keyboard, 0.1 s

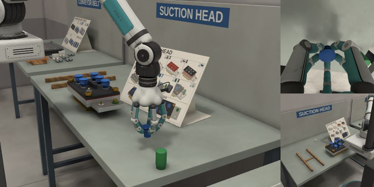R 24 447 997, 0 100 0, -26 0 -97, 35, tips 0 -26 146, 25 -8 146, 15 21 146, -15 20 147, -25 -8 146. Base. Camera 526, 0 31 95, 100 0 0

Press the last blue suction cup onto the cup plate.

> a14 r11 w21 q2 x16
